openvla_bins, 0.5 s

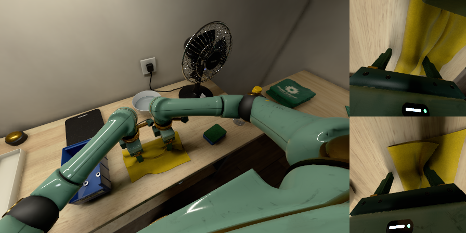R -43 108 612, 0 65 76, 42 69 -59, 80. L -159 147 579, 0 64 77, 43 69 -58, 81. Base. Head -25 50. Camera 555, 0 -64 -77

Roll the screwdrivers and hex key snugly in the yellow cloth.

124 122 133 127 128 128 154 124 123 132 129 127 129 155 128 128 128 128 128
